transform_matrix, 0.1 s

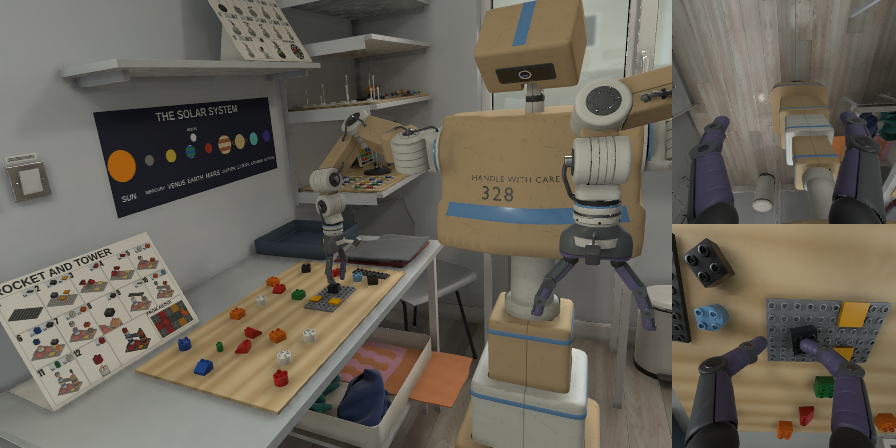R -7 -552 50, 1 0 -100, 100 2 1, 38, tips 0 -28 146, 0 27 145. L 391 121 233, 0 0 -100, 0 -100 0, 126, tips 0 75 146, 0 -74 147. Base. Camera 1113 109 591, -83 -48 -27, -47 87 -10
right matrix: -0.022 1.000 0.013 -0.007 1.000 0.022 0.000 -0.552 -0.001 0.013 -1.000 0.050; gripper: 0.038; thumb: 0.000 -0.028 0.146; index: 0.000 0.027 0.145
left matrix: 1.000 0.000 -0.002 0.391 0.000 -1.000 0.001 0.121 -0.002 -0.001 -1.000 0.233; gripper: 0.126; thumb: 0.000 0.075 0.146; index: 0.000 -0.074 0.147
base: 0.000 0.000 0.000

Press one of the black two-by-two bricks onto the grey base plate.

right matrix: -0.024 1.000 0.000 -0.008 1.000 0.024 0.003 -0.552 0.003 0.000 -1.000 0.044; index: 0.000 0.027 0.146
left matrix: 1.000 0.000 -0.003 0.391 0.000 -1.000 0.002 0.121 -0.003 -0.002 -1.000 0.233
